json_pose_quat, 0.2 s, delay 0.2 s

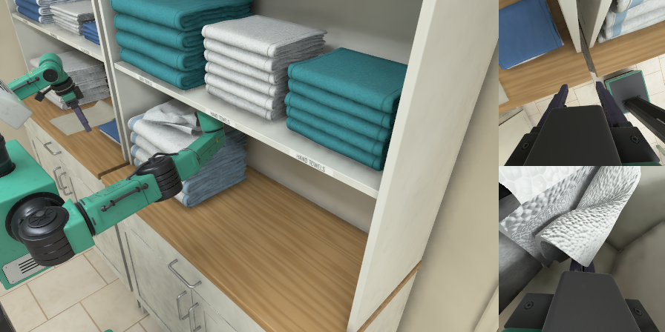R 707 124 256, 54 80 -26, -26 45 85, 3. L 398 413 184, 24 -7 -97, -26 -96 1, 55. Camera -37 -865 810, 58 60 -55, 72 -69 0
{"right": {"position": [0.707, 0.124, 0.256], "rotation": [0.313, 0.041, 0.792, 0.522], "gripper": 0.003}, "left": {"position": [0.398, 0.413, 0.184], "rotation": [0.020, 0.983, -0.131, 0.126], "gripper": 0.055}}

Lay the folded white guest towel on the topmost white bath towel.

{"right": {"position": [0.703, 0.118, 0.256], "rotation": [0.302, 0.064, 0.791, 0.528], "gripper": 0.001}, "left": {"position": [0.398, 0.413, 0.183]}}
